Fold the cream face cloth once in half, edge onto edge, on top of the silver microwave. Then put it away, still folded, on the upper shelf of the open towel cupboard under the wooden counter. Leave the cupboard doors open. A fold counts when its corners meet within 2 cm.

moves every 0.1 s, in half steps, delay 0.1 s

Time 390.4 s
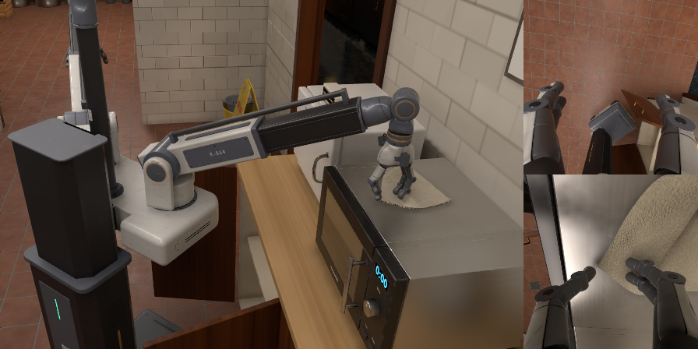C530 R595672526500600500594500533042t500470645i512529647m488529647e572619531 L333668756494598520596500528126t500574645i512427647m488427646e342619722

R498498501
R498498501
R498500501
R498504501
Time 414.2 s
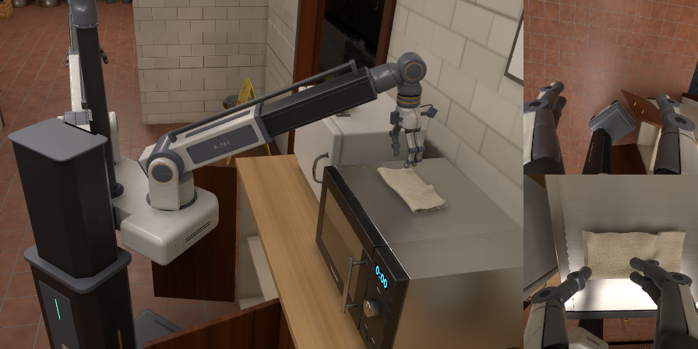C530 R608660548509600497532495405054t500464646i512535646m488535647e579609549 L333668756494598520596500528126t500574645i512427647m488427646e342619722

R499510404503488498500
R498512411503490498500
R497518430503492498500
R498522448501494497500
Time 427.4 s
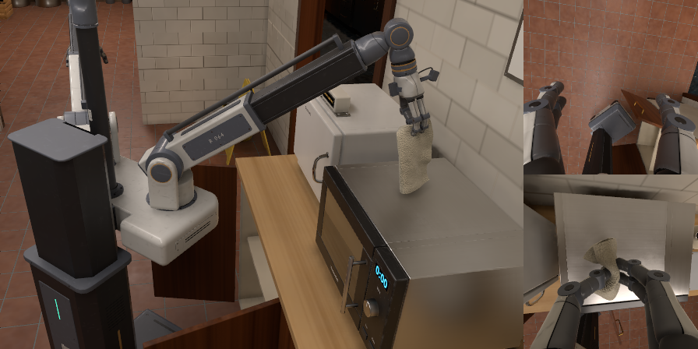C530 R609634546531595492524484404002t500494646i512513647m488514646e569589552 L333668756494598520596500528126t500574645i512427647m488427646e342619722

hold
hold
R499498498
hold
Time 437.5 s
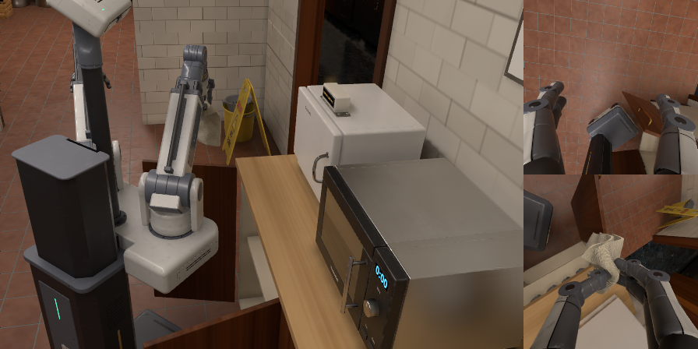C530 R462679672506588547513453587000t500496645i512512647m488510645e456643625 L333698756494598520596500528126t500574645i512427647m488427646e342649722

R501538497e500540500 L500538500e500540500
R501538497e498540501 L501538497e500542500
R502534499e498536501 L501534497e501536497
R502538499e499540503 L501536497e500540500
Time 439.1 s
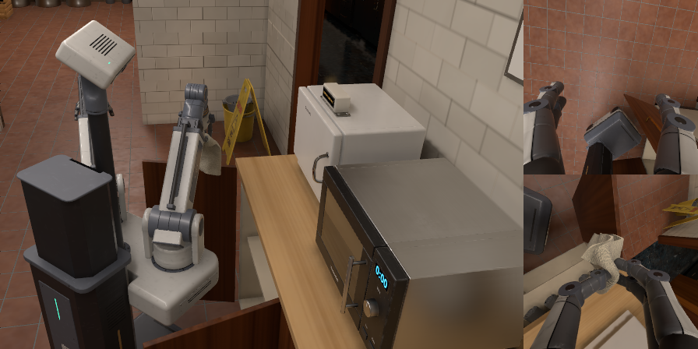C530 R462711672506588547513453587000t500496645i512512647m488510645e456674624 L332729756494598520596500528126t500574645i512427647m488427646e342681722

R499528498e501532502 L501530497e500534500
R499536498e498538501 L501536497e499540498
R501542497e501544502 L499540498e499544498
R502540499e500542500 L500538500e500542500
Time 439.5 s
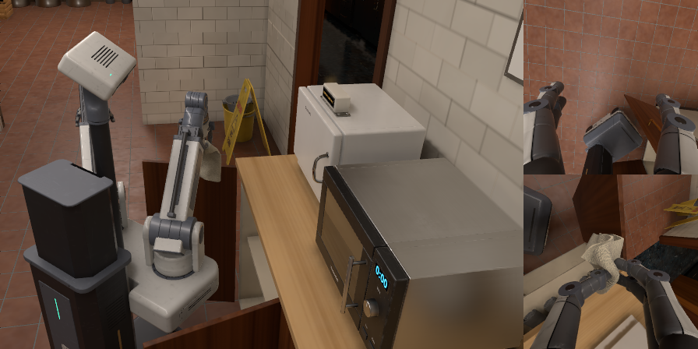C530 R462718672506588547513453587000t500496645i512512647m488510645e456682624 L333737756494598520596500528126t500574645i512427647m488427646e342689722

R502538499e499540503 L502538499e500542500
R501536497e498538501 L502536499e502540499
R501536497e498538501 L501536497e501540497
R499540498e498542501 L501538497e500542500
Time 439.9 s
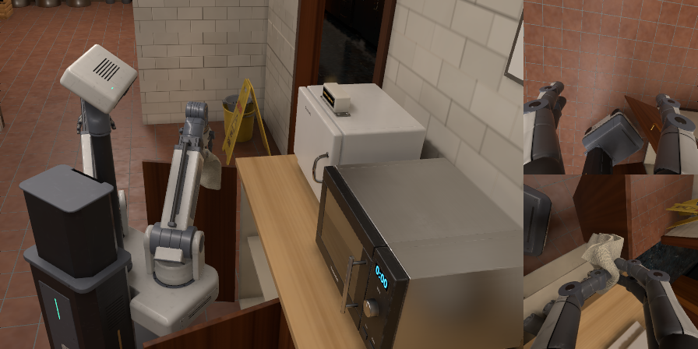C530 R462727672506588547513453587000t500496645i512512647m488510645e456690624 L333746756494598520596500528126t500574645i512427647m488427646e342697722

R500538500e500538500 L499536498e499540498
R502536499e499538503 L500536500e500538500
R501532497e500534500 L501532497e500536500
R501528497e498530501 L501526497e502532499
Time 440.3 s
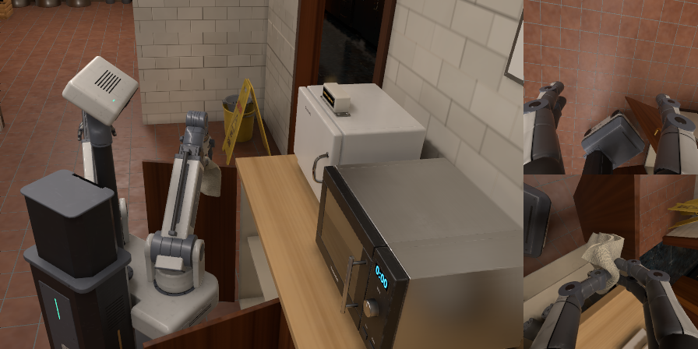C530 R462735672506588547513453587000t500496645i512512647m488510645e456698624 L332754756494598520596500528126t500574645i512427647m488427646e342705722

R501530497e500532500 L502528499e500532500
R502530499e499532503 L500530500e500534500
R500530500e499532503 L500530500e500534500
R499532498e499534503 L499530498e499536498
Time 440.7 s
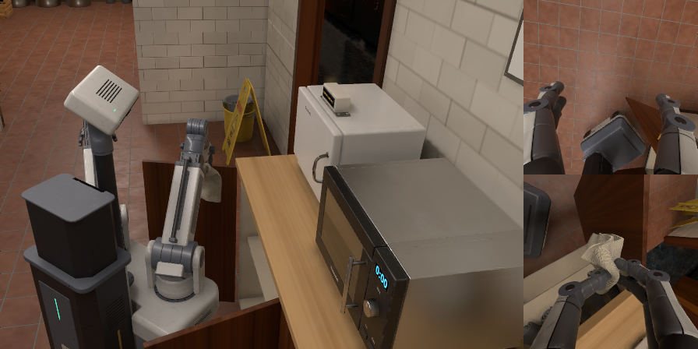C530 R462741672506588547513453587000t500496645i512512647m488510645e456705625 L333760756494598520596500528126t500574645i512427647m488427646e342712722

R501532497e498534501 L501530497e501536497
R501526497e499530503 L501526497e501532497
R502520499e499522503 L502520499e502526499
R500514500 L502512499
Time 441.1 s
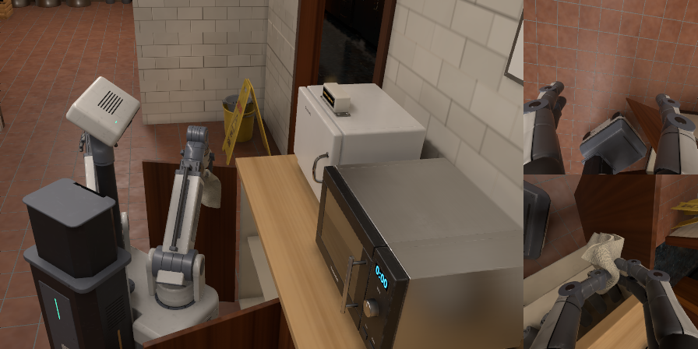C530 R462748671506588547513453587000t500496645i512512647m488510645e456711625 L332767756494598520596500528126t500574645i512427647m488427646e342718722

L502506499
L499502498
hold
R501500497
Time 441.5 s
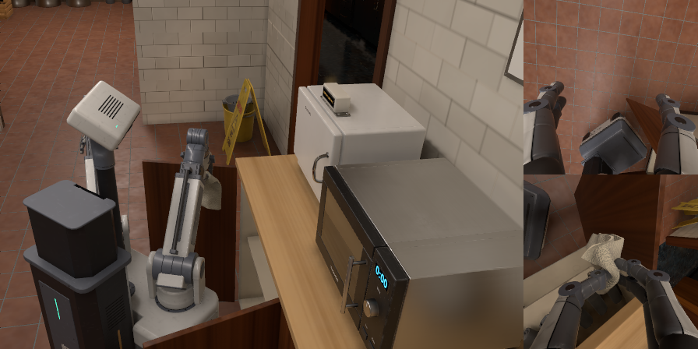C530 R462749672506588547513453587000t500496645i512512647m488510645e456712625 L332768756494598520596500528126t500574645i512427647m488427646e342719722

hold
hold
hold
hold
hold
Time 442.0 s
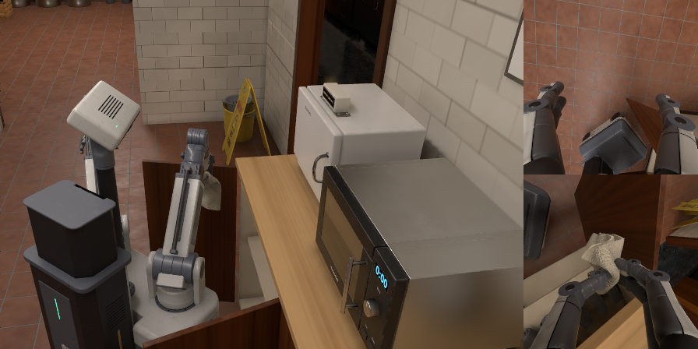C530 R462749672506588547513453587000t500496645i512512647m488510645e456712625 L332768756494598520596500528126t500574645i512427647m488427646e342719722

hold
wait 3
R502502499e499504503 L502502499e502506499
R502512499e501514502 L502510499e502514499
R500522500e498524501 L502520499e500524500
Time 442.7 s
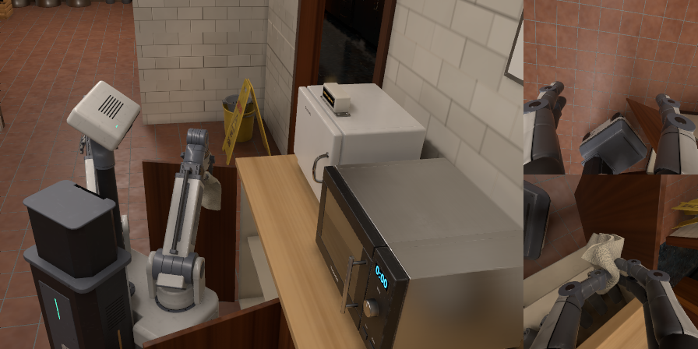C530 R462750672506588547513453587000t500496645i512512647m488510645e456714625 L333769756494598520596500528126t500574645i512427647m488427646e342720722

R499530498e498532501 L499528498e500532500
R499536498e498538501 L499538498e500540500
R501546497e499546498 L499546498e500548500
R502546499e500548500 L502546499e502548499
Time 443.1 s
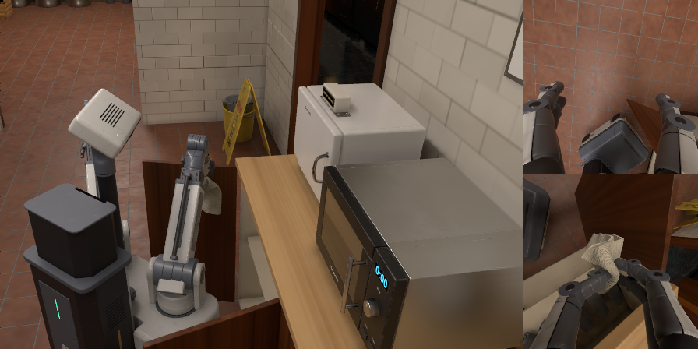C530 R462757672506588547513453587000t500496645i512512647m488510645e456722625 L332776756494598520596500528126t500574645i512427647m488427646e342728722

R502544499e500546500 L502542499e500546500
R501542497e498544501 L502542499e500546500
R501536497e498538501 L499536498e499540498
R499532498e498534501 L499532498e500536500
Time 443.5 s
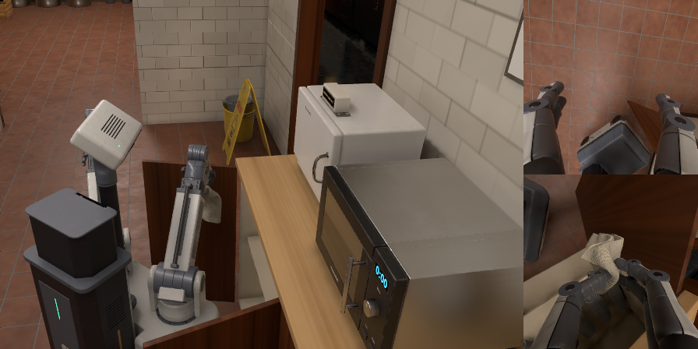C530 R462767672506588547513453587000t500496645i512512647m488510645e456731624 L333786756494598520596500528126t500574645i512427647m488427646e342737722

R500530500e499532503 L501528497e500534500
R502530499e499532503 L502528499e502532499
R501532497e500534500 L502530499e500534500
R501532497e498534501 L500532500e500536500
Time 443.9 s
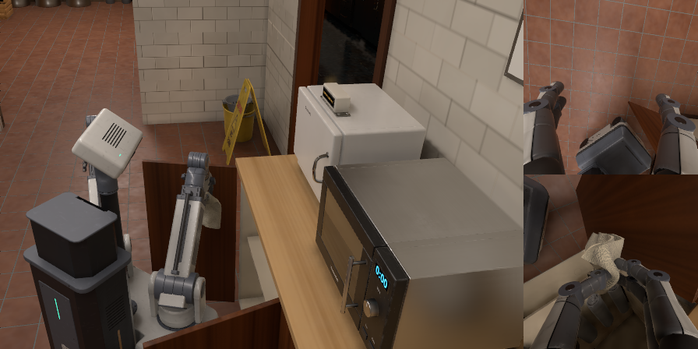C530 R462774672506588547513453587000t500496645i512512647m488510645e456738624 L333793756494598520596500528126t500574645i512427647m488427646e342744722

R499530498e498532501 L499530498e499534498
R500532500e499534503 L499532498e499536498
R500534500e499536503 L501534497e502538499
R502532499e500534500 L502532499e500536500
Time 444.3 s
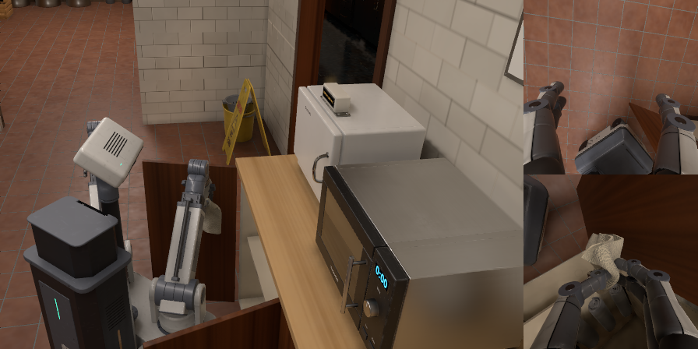C530 R462781672506588547513453587000t500496645i512512647m488510645e456745625 L332800756494598520596500528126t500574645i512427647m488427646e342752722

R501536497e500538500 L502536499e500540500
R501536497e500538500 L500534500e500538500
R500534500e498536501 L500532500e500536500
R500538500e499540503 L500538500e500542500
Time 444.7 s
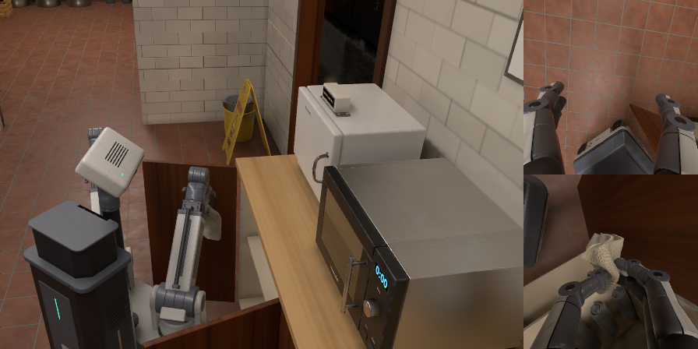C530 R462789672506588547513453587000t500496645i512512647m488510645e456753625 L333808756494598520596500528126t500574645i512427647m488427646e342759722

R501546497e500548500 L501546497e501548497
R501544497e500546500 L501542497e501546497
R502540499e498542501 L500538500e500542500
R500540500e499542503 L500540500e500542500
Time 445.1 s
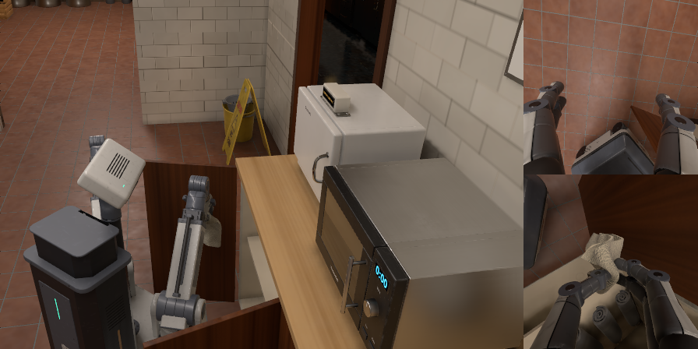C530 R462798672506588547513453587000t500496645i512512647m488510645e456762625 L333817756494598520596500528126t500574645i512427647m488427646e342769722

R499538498e498540501 L500538500e500542500
R499540498e499540498 L501538497e501542497
R502538499e500540500 L501538497e499542498
R502532499e501534502 L502530499e500536500
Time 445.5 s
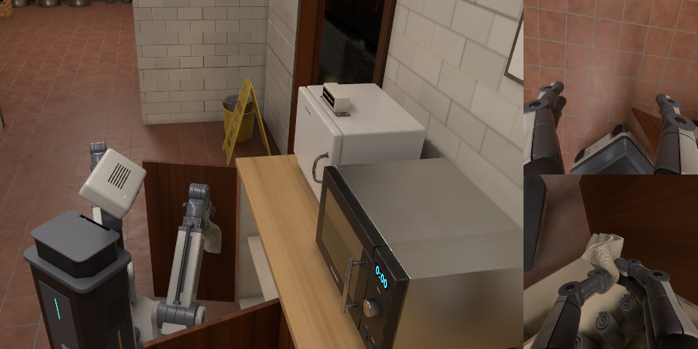C530 R462807672506588547513453587000t500496645i512512647m488510645e456771625 L333826756494598520596500528126t500574645i512427647m488427646e342778722

R502520499e499524503 L500520500e501526502
R499510498 L500510500
hold
R500500500
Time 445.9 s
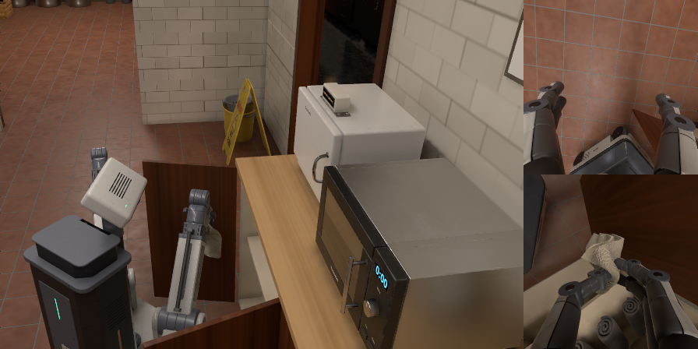C530 R462811671506588547513453587000t500496645i512512647m488510645e456774625 L333830756494598520596500528126t500574645i512427647m488427646e342781722

hold
hold
hold
hold
